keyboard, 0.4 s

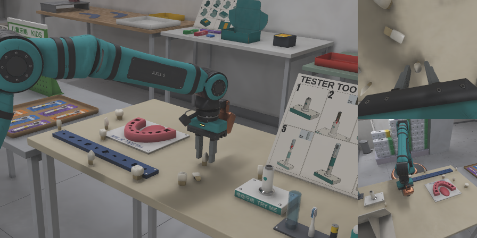R 93 573 1247, 0 100 0, -77 0 63, 36. Camera 1404, 1 34 94, 100 -2 0

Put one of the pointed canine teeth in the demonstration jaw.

> a1 r1 w1 x4
